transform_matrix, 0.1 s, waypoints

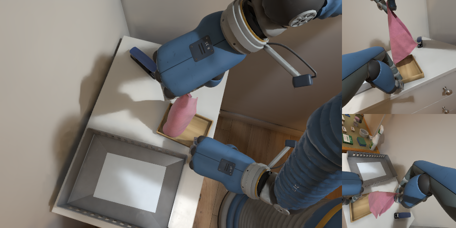R 667 274 278, 20 -3 -98, 15 99 0, 0, tips 27 63 197, 31 89 199, 11 72 102, -18 69 91. L 538 252 31, 32 -4 -95, -72 -66 -21, 0, tips 27 -62 198, 30 -88 200, 11 -72 102, -19 -69 90. Camera 469 417 817, 27 -15 -95, -49 -87 0
right matrix: -0.967 0.155 0.201 0.667 0.152 0.988 -0.033 0.274 -0.203 -0.001 -0.979 0.278; gripper: 0.000; thumb: 0.027 0.063 0.197; index: 0.031 0.089 0.199; middle: 0.011 0.072 0.102; ring: -0.018 0.069 0.091
left matrix: 0.621 -0.716 0.320 0.538 -0.746 -0.665 -0.039 0.252 0.241 -0.214 -0.947 0.031; gripper: 0.000; thumb: 0.027 -0.062 0.198; index: 0.030 -0.088 0.200; middle: 0.011 -0.072 0.102; ring: -0.019 -0.069 0.090

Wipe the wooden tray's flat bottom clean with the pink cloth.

right matrix: -0.897 0.402 0.183 0.673 0.394 0.916 -0.080 0.255 -0.200 0.000 -0.980 0.294; thumb: 0.028 0.072 0.194; index: 0.032 0.081 0.196; ring: -0.018 0.069 0.090
left matrix: 0.623 -0.715 0.317 0.538 -0.745 -0.666 -0.039 0.251 0.239 -0.212 -0.948 0.031; gripper: 0.001; thumb: 0.027 -0.068 0.196; index: 0.032 -0.079 0.197; middle: 0.011 -0.072 0.101
